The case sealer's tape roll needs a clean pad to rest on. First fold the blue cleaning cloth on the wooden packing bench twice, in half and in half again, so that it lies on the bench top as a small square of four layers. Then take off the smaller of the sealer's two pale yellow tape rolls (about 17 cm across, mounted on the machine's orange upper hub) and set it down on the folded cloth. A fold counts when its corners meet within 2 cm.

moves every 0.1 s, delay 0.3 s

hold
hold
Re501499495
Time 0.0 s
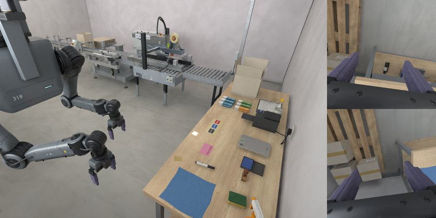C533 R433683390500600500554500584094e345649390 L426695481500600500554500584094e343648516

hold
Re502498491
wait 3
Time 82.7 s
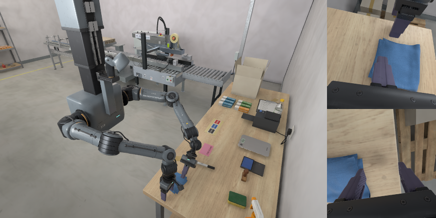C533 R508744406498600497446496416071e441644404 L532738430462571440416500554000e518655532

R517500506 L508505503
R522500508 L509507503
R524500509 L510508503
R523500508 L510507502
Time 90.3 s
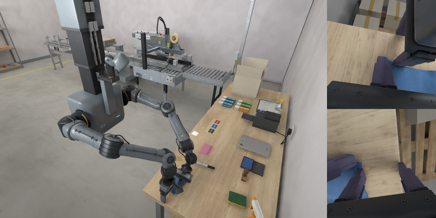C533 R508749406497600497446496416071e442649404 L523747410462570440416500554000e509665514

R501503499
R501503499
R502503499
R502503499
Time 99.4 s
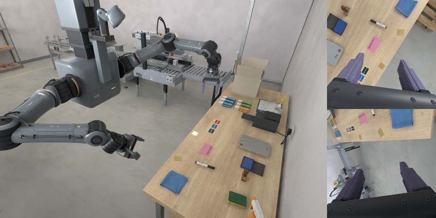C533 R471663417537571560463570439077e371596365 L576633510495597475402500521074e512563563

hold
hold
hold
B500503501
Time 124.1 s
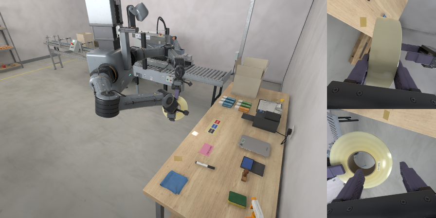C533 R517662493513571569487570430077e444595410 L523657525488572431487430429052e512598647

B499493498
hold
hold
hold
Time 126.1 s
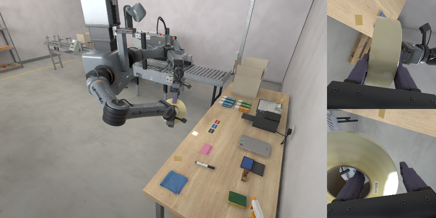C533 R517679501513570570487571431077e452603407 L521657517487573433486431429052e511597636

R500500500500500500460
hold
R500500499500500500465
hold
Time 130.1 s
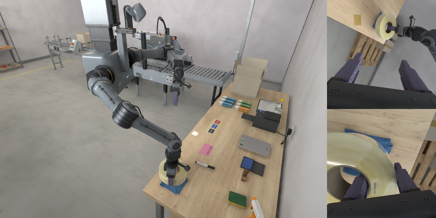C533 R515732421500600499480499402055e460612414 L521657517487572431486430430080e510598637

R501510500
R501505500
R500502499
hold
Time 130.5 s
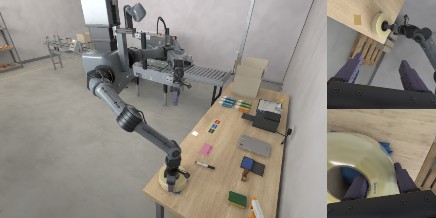C533 R515744418500600499480499402055e463620418 L521657517487572431486430430080e510598637

hold
R499500500
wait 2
R499500501 L500499501
hold
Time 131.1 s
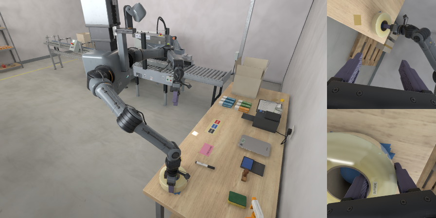C533 R515745419501600500481500402055e463621419 L521657517487572431486430430080e510598637

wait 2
R499497500
R499493501
R500490501
R501487502
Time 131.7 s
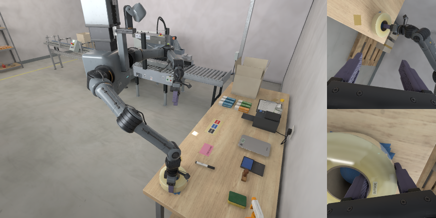C533 R515745419501600500480500402055e463621419 L521656518487572431486430430080e510598638

R501489505
R501493508
R500499507
R500502505
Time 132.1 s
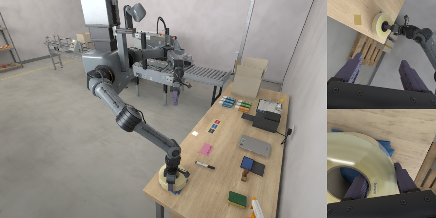C533 R515742419500600499481499402055e463619418 L521656518487572431486430430080e510598638

R500505502
R501506501
R501504501
R501502500
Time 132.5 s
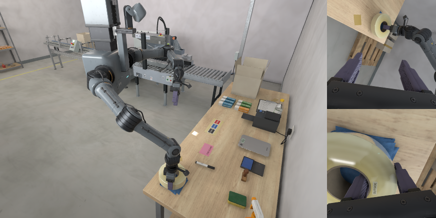C533 R514743422500600499480499402055e463619418 L521656518487572431486430430080e510598638

hold
R499500500
hold
hold
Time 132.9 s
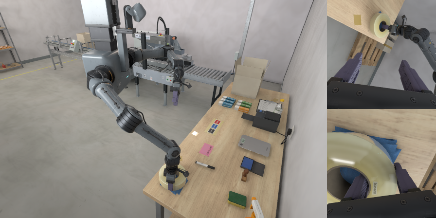C533 R515745422501600500481500402055e463621419 L521656518487572431486430430080e510598638

R499500500501500501519
hold
hold
R500500500
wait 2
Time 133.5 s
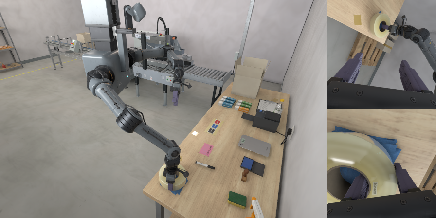C533 R514745422501600500481500402059e463621418 L521657518487572431486430430080e510598638

R500497500
R500493500
R500486499
R500478499
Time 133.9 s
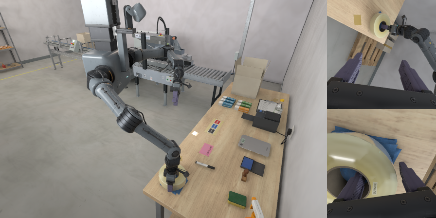C533 R514745422500600501481501402074e463621419 L521656518487572431486430430080e510598638

R501475498500503500495
R502479496500508500500
R503487493500515501491
R506494489500522501500
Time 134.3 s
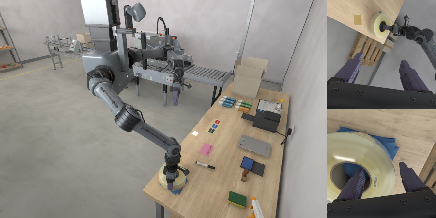C533 R514739422500600500481500402074e461617416 L521656518487572431486430430080e510598638

R507499487500526500487
R506501487500527500500e503504503
R506501486500527501496
R508500486500528500500
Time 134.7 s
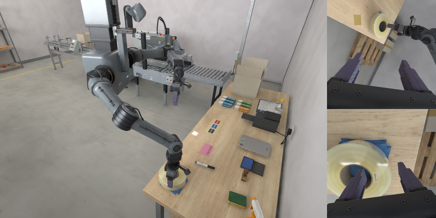C533 R516733419500600500459500409065e460615414 L521656518487572431486430430080e510598638

R507502487500528500493
R505504487499526501500
R506507490499524501493
R505512493500522500500
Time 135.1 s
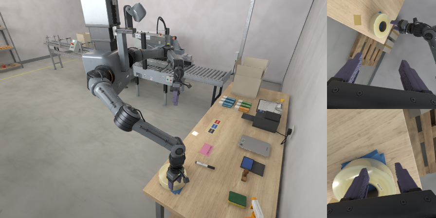C533 R519733413500600501425500434057e461617416 L521656518487572431486430430080e510598638

R503517495500518500496
R502520497500515500500
R502518500500512500500
R501513500499509500500
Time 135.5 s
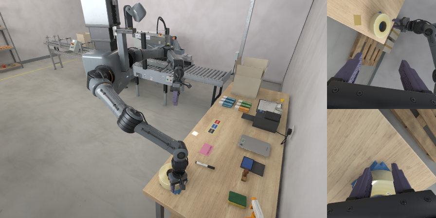C533 R522736408499600501406499466043e463623420 L521656518487572431486430430080e510598638

R502507499499505500500
hold
R500500500
hold
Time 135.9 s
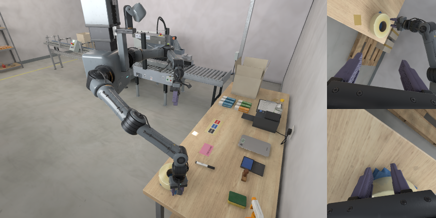C533 R522744408499600501401499485039e466630425 L521656518487572431486430430080e510598638

R500500500
hold
R500501500
R500503500
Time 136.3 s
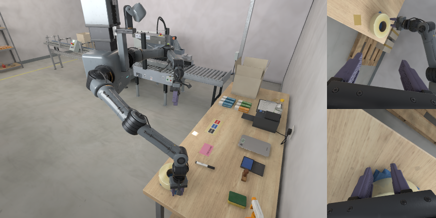C533 R523745408499600500401499487039e466630426 L521656518487572431486430430080e510598638

R501506501
R501510501
R501512501
R500510500
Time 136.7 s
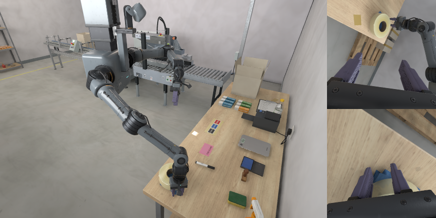C533 R523745407499600500401499487039e467631427 L521656518487572431486430430080e510598638

R500507500
hold
R500503500500500500497
hold
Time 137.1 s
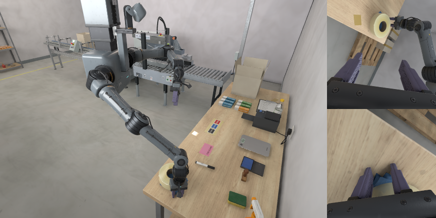C533 R523750408499600501401499487039e469635432 L521656518487572431486430430080e510598638

hold
hold
hold
hold
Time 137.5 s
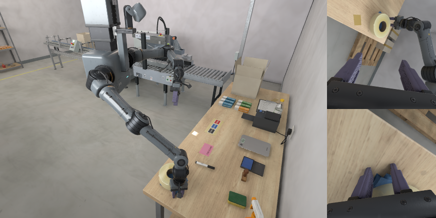C533 R523750408499600501401499486039e469636433 L521656517487572431486430430080e510598638

R498503501499500500496
hold
R497503501500500501496
R497503502
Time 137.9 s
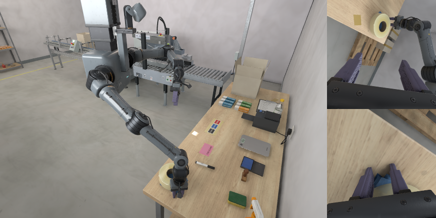C533 R524750408499600501401500486032e469636433 L521656518487572431486430430080e510598638

R497503503500500501495
R497503503
R497503503499500501496
R497503503
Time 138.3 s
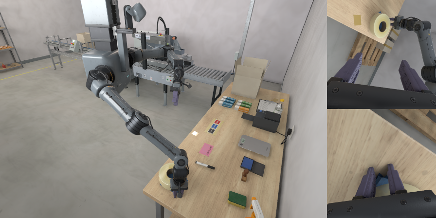C533 R524750408500600501401500486023e469636432 L521656517487571431486430430080e510598638

R497503503500500500496
R497503503
R497503503500500501497
R497503503
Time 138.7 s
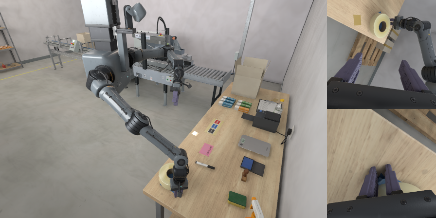C533 R524750409500600500401500487016e469635432 L521656517487571431486430430080e510598638

R497503503
hold
hold
hold
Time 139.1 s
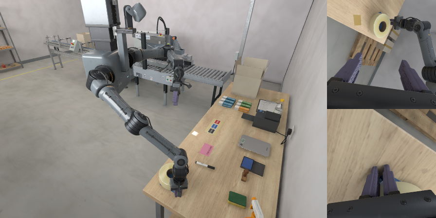C533 R524750409500600501401500487013e468635431 L521656517487571431486430430080e510598638

R498502502500500501504
R498500501500500501512
R498499500
R499498499500500500520
R500497498
R501496498500500500509
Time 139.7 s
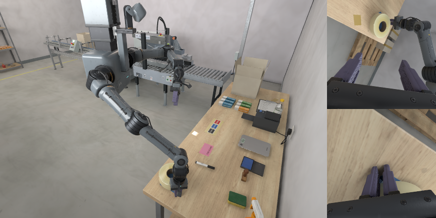C533 R523750409499600501401499487013e468635431 L521656518487572431486430430080e510598638

R500495498
R500494498500500500508
R500491497
R501490497
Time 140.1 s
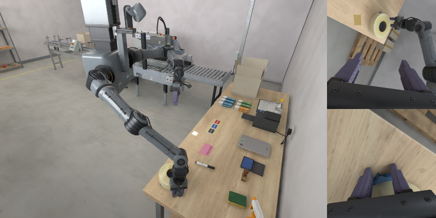C533 R523749409499600501401499487042e468634430 L521656518487572431486430430080e510598638

R501492497
R500495499
R499497500
hold
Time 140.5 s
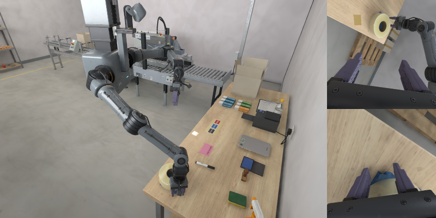C533 R523745407499600500401499487050e467631427 L521656518487572431486430430080e510598638

R500500500
hold
hold
hold
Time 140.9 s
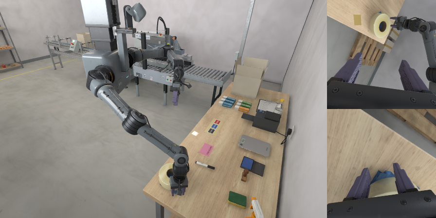C533 R523744407499600501401499487050e466630426 L521656518487572431486430430080e510598638

R499503501500500500497
R499506503500500500495
R499509505
R499511506
R499511504
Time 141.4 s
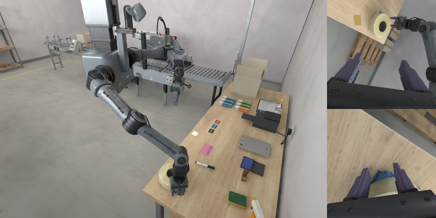C533 R523744407499600501401499487050e467631426 L521656518487572431486430430080e510598638

R499509502500500500497
R500507500
R500504501500500500494
R500502501
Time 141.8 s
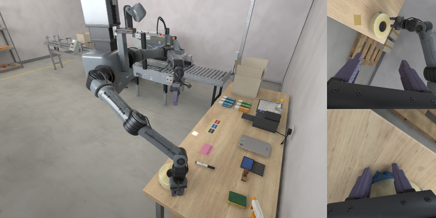C533 R523748409499600501401499487045e467634429 L521656518487572431486430430080e510598638

R499502501500500500495
hold
R498502502500500500494
hold
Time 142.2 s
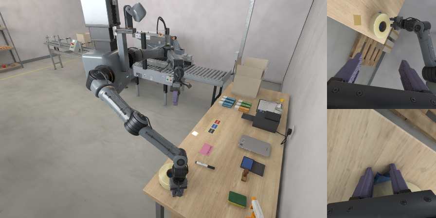C533 R523750410499600501401499487036e468635430 L521656517487572431486430430080e510598638

R498502502500500500494
hold
R498502502500499501495
R498502503
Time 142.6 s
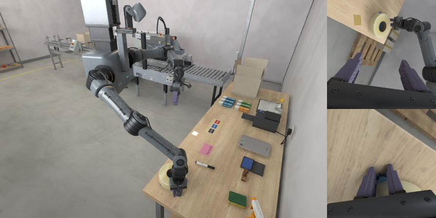C533 R523750410500600501401500487025e467635430 L521656517487572431486430430080e510598638

R499502503500500500497
hold
hold
R499502502500500500496
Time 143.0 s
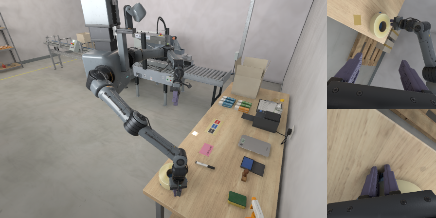C533 R523750410499600501401499487015e467635430 L521656518487572431486430430080e510598638

hold
hold
hold
hold
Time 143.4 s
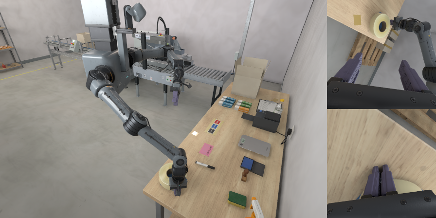C533 R523750411500600501401500487008e467634429 L521656517487571431486430430080e510598638

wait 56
R499502501500500501503
R499501501500500501511
R499500501
R499499500500500500520
R500498499
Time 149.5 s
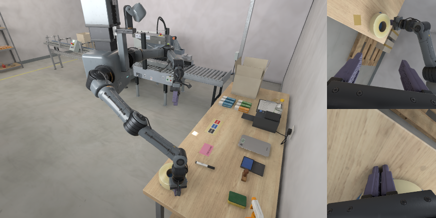C533 R523750411499600501401499487008e467635429 L521656518487572431486430430080e510598638

R500498499499500500521
R501497498
R501496497500500500508
R501493496
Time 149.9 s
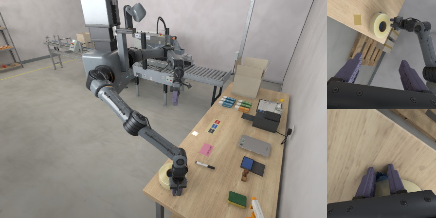C533 R522749410499600501401499487035e467634429 L521656518487572431486430430080e510598638

R500491495500500500508
R501491495
R502491496
R502493497
